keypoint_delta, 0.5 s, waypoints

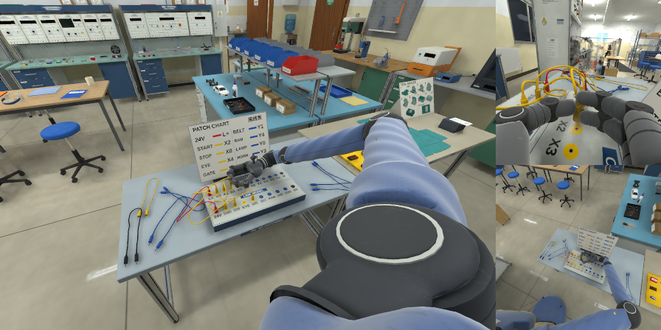R -86 664 710, -83 14 -55, -55 0 83, 1, tips 0 -15 160, 15 6 161, -15 12 161. Base. Head -44 38. Camera 757, 0 62 78, 100 0 0

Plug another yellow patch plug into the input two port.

R500509500498499505503499497t500512493i500491494m500489495 B500500500
